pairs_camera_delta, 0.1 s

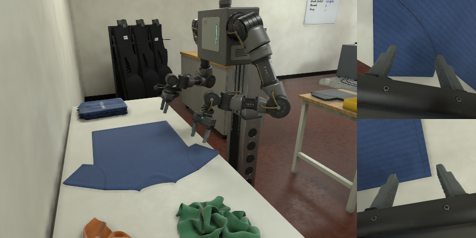R -100 -62 1672, -26 93 26, -32 -33 89, 67. L 102 92 1264, -27 93 25, -71 -37 60, 67. Base. Camera 1446, -2 -93 -36

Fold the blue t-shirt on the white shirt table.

R: position x=+7 y=+15 z=+4 rotation rx=+0.5 ry=+0.0 rz=-0.9 grip=-6 | L: position x=+26 y=+10 z=+18 rotation rx=+0.8 ry=-0.5 rz=-1.3 grip=-6 | base forward=+0 left=+0 turn_left=+0.0
